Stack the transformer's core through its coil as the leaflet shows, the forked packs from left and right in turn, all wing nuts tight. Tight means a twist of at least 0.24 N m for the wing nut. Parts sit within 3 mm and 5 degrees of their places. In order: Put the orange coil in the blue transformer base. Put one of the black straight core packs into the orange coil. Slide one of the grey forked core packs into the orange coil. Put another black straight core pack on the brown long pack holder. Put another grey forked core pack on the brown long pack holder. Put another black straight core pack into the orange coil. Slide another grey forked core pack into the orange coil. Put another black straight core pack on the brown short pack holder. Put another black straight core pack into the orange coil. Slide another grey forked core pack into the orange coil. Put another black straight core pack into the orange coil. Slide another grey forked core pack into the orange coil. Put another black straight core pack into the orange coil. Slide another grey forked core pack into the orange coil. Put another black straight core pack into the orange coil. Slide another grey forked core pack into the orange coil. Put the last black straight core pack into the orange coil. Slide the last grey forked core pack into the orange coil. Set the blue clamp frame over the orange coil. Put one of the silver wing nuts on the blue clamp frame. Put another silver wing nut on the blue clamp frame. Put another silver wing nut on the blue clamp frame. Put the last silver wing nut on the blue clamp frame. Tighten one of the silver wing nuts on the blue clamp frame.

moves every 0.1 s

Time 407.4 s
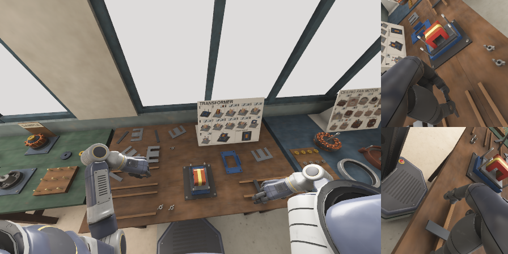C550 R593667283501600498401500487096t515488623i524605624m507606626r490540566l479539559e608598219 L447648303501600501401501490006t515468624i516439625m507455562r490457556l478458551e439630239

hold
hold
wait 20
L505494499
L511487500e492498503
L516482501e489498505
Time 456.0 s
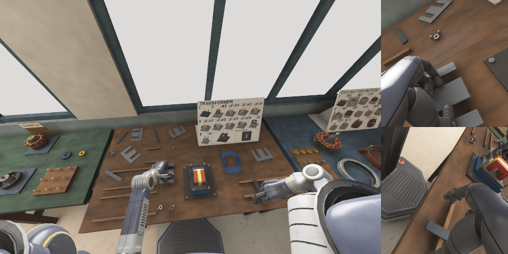C550 R593667283501600498401500487096t515488623i524605624m507606626r490540566l479539559e608598219 L467676317522597500508498400020t517478607i517430608m507455562r490458557l478458551e459626214

L473498495500499500500
L472500495
L473500495
L476500496500499500500
L479500496
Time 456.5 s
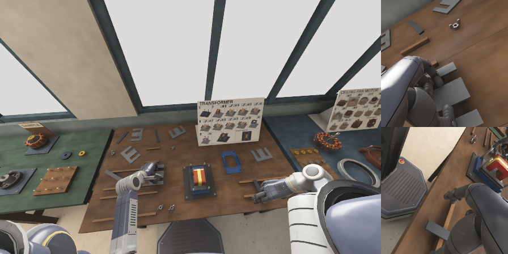C550 R593667283501600498401500487096t515488623i524605624m507606626r490540566l479539559e608598219 L453676315523597500509498400020t517478607i517430608m507455562r490458557l478458551e461626214

L487503497
L494508498
L498507498
hold
L500504499
hold
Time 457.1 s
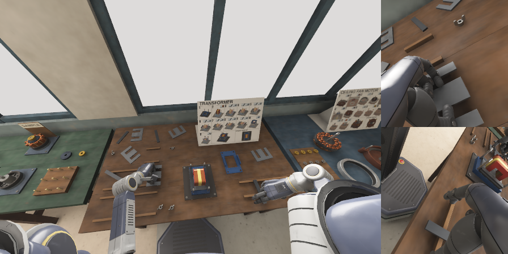C550 R593667283501600498401500487096t515488623i524605624m507606626r490540566l479539559e608598219 L451677315522597500509498400020t516478607i517430608m507455562r490458557l478458551e461626214

hold
L499500499
hold
hold
hold
